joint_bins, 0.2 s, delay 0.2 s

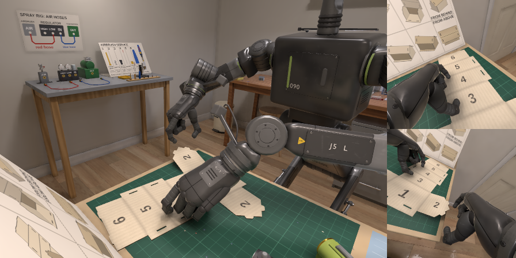R joints 53 44 -44 124 40 -88 61, 485 -154 46, 1 19 -98, 100 -2 0, 37, tips 16 12 113, 15 83 115, 6 44 65, -10 42 57, -22 42 52. L joints 76 29 -74 85 51 -53 67, 628 41 9, 0 -43 -90, -100 0 0, 40, tips 15 -9 116, 16 -85 116, 6 -44 74, -10 -40 66, -21 -39 60. Torso joints 205. Base. Camera 864 348 339, -59 -72 -38, -78 62 3

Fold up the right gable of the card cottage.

129 120 124 127 122 125 131 105 127 127 129 128 128 128 128 129 129 128 128 129 127 129 129 128 128 128 128 128 128 128 106 128 127 128 128 128 128 128 128 128 128 128 128 128 128 128 128 128 128 128
